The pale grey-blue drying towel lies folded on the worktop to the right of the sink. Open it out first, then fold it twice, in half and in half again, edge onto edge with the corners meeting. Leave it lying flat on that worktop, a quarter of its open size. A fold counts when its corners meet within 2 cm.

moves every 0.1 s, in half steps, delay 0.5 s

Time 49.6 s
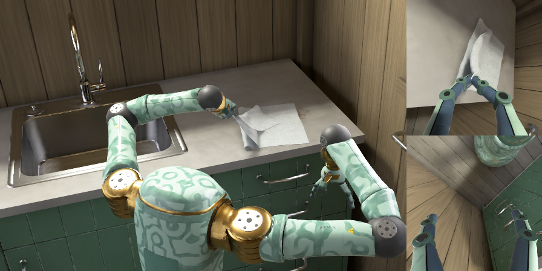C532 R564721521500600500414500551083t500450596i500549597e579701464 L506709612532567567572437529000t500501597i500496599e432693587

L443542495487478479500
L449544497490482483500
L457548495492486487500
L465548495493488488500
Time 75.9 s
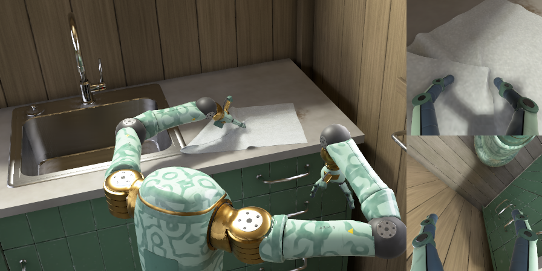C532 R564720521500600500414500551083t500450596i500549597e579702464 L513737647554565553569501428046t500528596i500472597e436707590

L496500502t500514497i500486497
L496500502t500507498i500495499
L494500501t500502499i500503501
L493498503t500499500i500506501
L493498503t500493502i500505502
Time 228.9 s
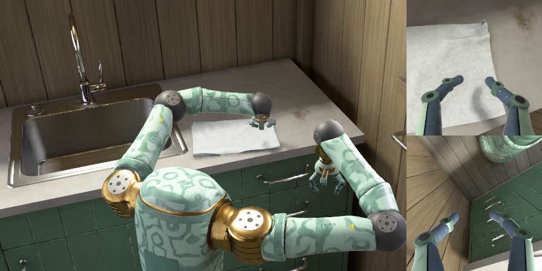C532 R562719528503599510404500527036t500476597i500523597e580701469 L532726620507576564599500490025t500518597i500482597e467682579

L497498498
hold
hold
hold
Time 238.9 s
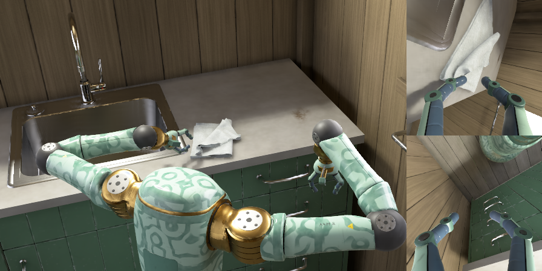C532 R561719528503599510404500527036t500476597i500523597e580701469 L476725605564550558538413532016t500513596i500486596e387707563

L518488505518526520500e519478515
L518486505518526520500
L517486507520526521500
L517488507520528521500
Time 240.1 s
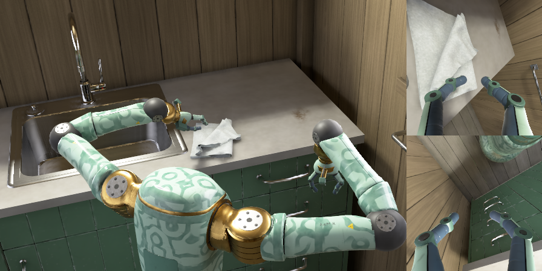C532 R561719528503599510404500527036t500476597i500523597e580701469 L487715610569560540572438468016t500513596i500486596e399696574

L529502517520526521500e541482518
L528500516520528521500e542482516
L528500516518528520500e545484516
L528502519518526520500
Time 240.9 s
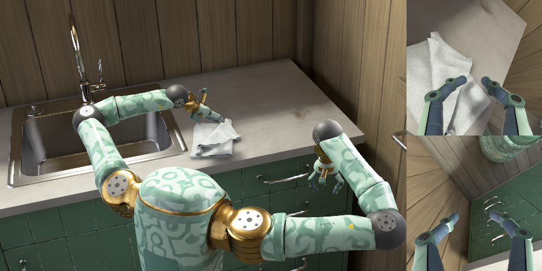C532 R561719528503599510404500527036t500476597i500523597e580701469 L499717618565569532565472429016t500513596i500486596e412690581

L508500506507510507500
hold
hold
hold
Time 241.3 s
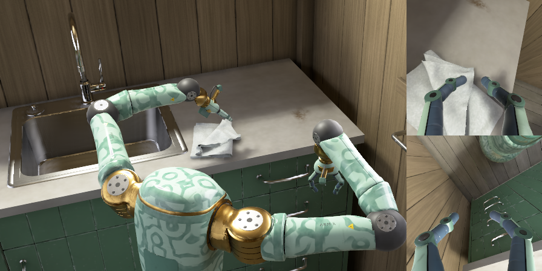C532 R561719528503599510404500527036t500476597i500523597e580701469 L507718623560575529550493414016t500513596i500486596e424687584

hold
L502508497509498508500
L506520494518496517500
L509524494521496522500
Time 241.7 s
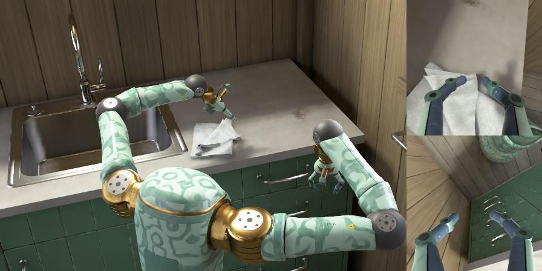C532 R561719528503599510404500527036t500476597i500523597e580701469 L509718624558577528544500410016t500513596i500486596e427687585

L507524493521496522500
L507526493521496522500
L506526494520496521500
L509526494520494521500
L506524494520494521500
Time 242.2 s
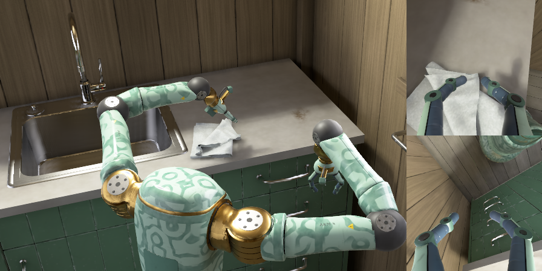C532 R561719528503599510404500527036t500476597i500523597e580701469 L509720624553578534545508411016t500513596i500486596e428686585

L503514495513498513500
hold
hold
hold
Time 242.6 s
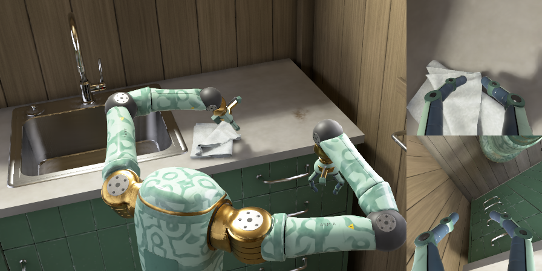C532 R561719528503599510404500527036t500476597i500523597e580701469 L511726623539579547545529415016t500513596i500486596e434684585

hold
hold
hold
L497500498
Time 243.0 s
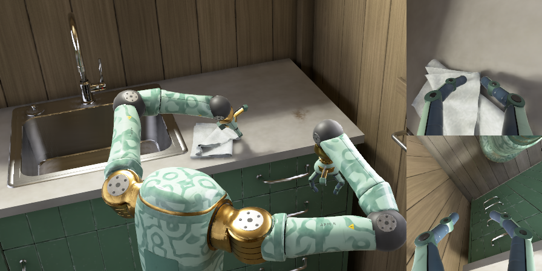C532 R561719528503599510404500527036t500476597i500523597e580701469 L512729623530578555543541419016t500513596i500486596e439683585

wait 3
L496512502
L497524505
L497526505e509508504
L496520502
L496512502
L495508504
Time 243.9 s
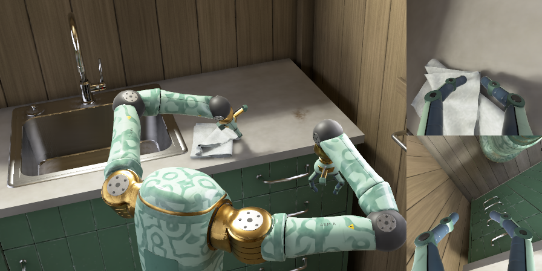C532 R561719528503599510404500527036t500476597i500523597e580701469 L512730623530578555543541419016t500513596i500486596e439683585

L494502506
L494500506
Lt500501500
hold
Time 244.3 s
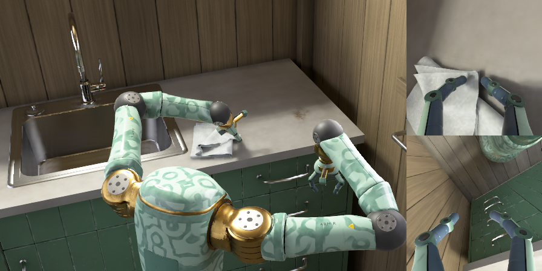C532 R561719528503599510404500527036t500476597i500523597e580701469 L512735624530578555543541419016t500513596i500486596e439684585

hold
L497496501487500498500t500498499i500503499
L496492502473500496500t500494498i500509497
L496492502469502496500t500495499i500507498
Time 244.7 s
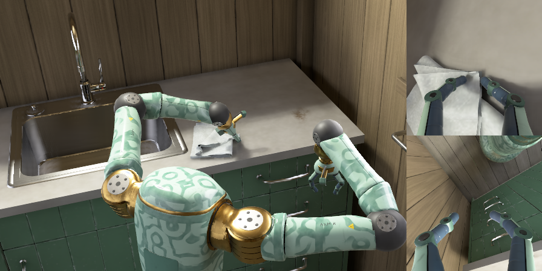C532 R561719528503599510404500527036t500476597i500523597e580701469 L511736625530578555543541419016t500513596i500486596e439685586

L496494502467502495500
L497496505467502495500t500497500i500503500
L497500505469502496500t500498500i500501500
L497504505473502496500i500501500
L497504505478500497500t500498500i500502500
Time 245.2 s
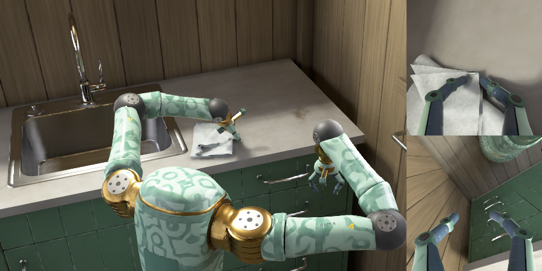C532 R561719528503599510404500527036t500476597i500523597e580701469 L511735626531584545543530415008t500510595i500491595e439686586

L497508501487500498500t500499500i500501500
L497512498
Li500500501
Lt500500501i500499501
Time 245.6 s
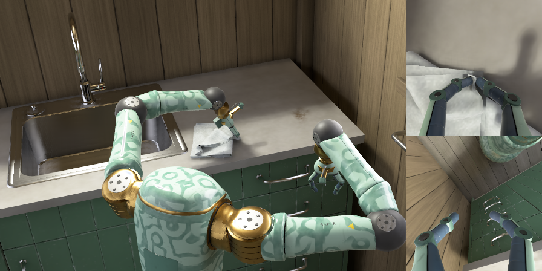C532 R561719528503599510404500527036t500476597i500523597e580701469 L511735627534590526543510410002t500507595i500494595e439689587

hold
L498502499
hold
L498498499
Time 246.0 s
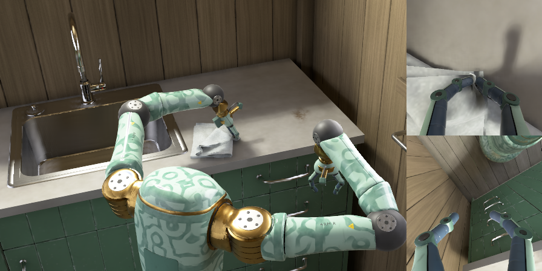C532 R561719528503599510404500527036t500476597i500523597e580701469 L511737627535592516542500409002t500507595i500494595e441692588

L497494501i500499501
L498492499
hold
hold
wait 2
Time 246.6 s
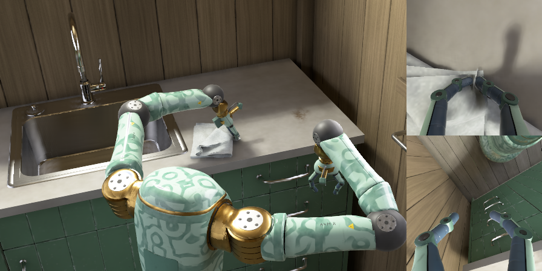C532 R561719528503599510404500527036t500476597i500523597e580701469 L510737627535592516542500409003t500507596i500493596e441692588

Lt500502500i500499500
Lt500505500i500495500
Lt500508500i500493501
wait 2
Li500498500
hold
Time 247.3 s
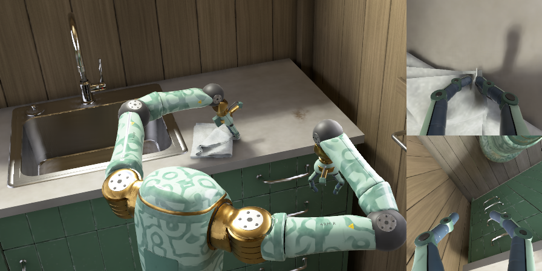C532 R561719528503599510404500527036t500476597i500523597e580701469 L511736627535592516543500409004t500508596i500492596e441692588

L497498501
L497496505500502500500
L494494508500504500500
hold
L497496501
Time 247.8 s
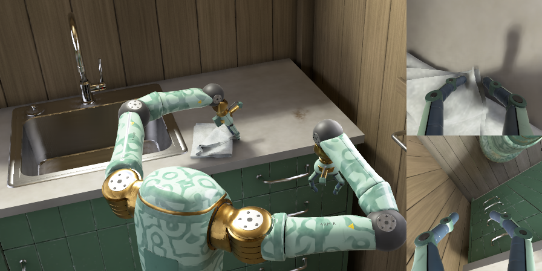C532 R561719528503599510404500527036t500476597i500523597e580701469 L511736627535592516543500409018t500515596i500486597e441692588

hold
hold
hold
L498502499
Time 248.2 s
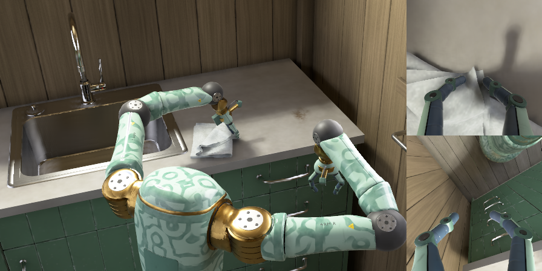C532 R561719528503599510404500527036t500476597i500523597e580701469 L510735629535592516541500409018t500515596i500486597e441692588

L497506501
L497510501
L498510499
L498506499
hold
Li500499501
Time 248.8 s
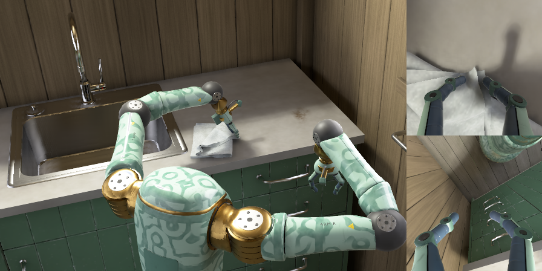C532 R561719528503599510404500527036t500476597i500523597e580701469 L510736629535592516541500409018t500515596i500486597e441692588

hold
Lt500495500i500503501
Li500504501
L498504496t500495500
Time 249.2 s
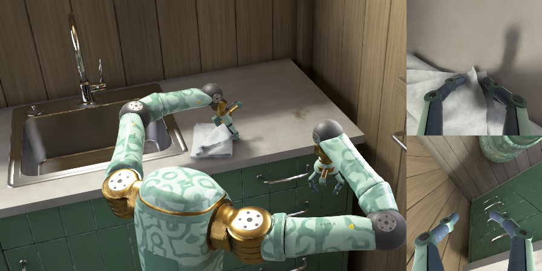C532 R561719528503599510404500527036t500476597i500523597e580701469 L510737629536592516541500409018t500515596i500486596e441693588

Lt500495500i500504500
Lt500495500i500505500
Lt500495500
Lt500495500i500504501
Lt500495500i500504501
Lt500495500i500504501
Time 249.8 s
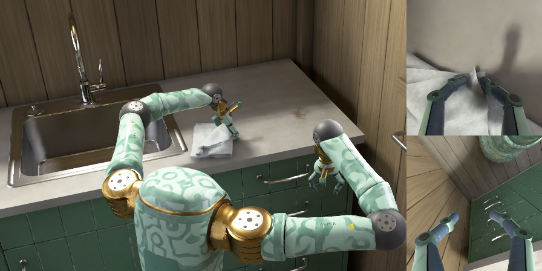C532 R561719528503599510404500527036t500476597i500523597e580701469 L510737629536592516541500409011t500511596i500489597e441693588

Lt500494500i500505500
Lt500493499
Lt500495498i500505498
Lt500491495i500512494
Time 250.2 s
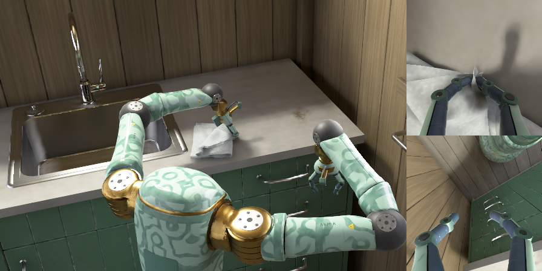C532 R561719528503599510404500527036t500476597i500523597e580701469 L510737629536592516541500409002t500506597i500493597e441693588

Lt500487492i500518490
L497504501t500485492i500521489
L494492501
L491478503
L491466503t500486493i500518491
L490464500t500490495i500513494
L493476500t500491496i500511495
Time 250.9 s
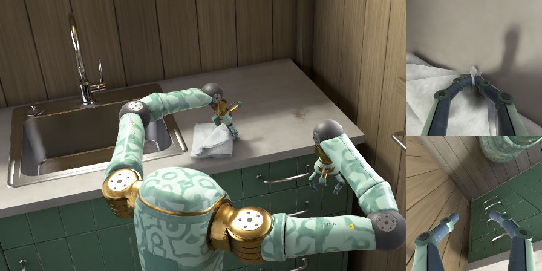C532 R561719528503599510404500527036t500476597i500523597e580701469 L510737629536592516541500409000t500505597i500494597e441693588

hold
L498498499
hold
hold
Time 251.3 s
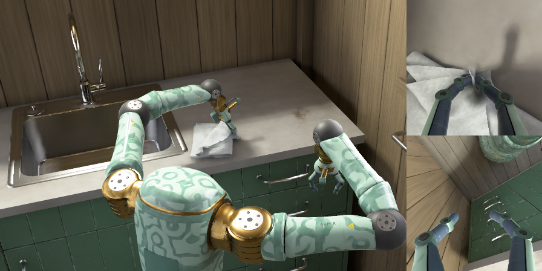C532 R561719528503599510404500527036t500476597i500523597e580701469 L509733630535592516541500409000t500505598i500494598e441691588

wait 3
L489494502494490491500
L481490507487480484500
L477488509482474480500
L477488509482474480500
L477490506482474480500
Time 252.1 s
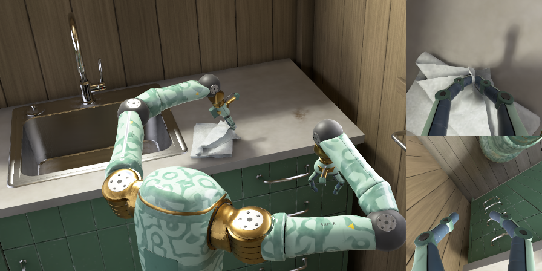C532 R561719528503599510404500527036t500476597i500523597e580701469 L508730630535592516541500409000t500505598i500494598e441690587

L477488506485476480500
L477484509485476480500
L477482509482474480500
L480480508482474480500e483496496
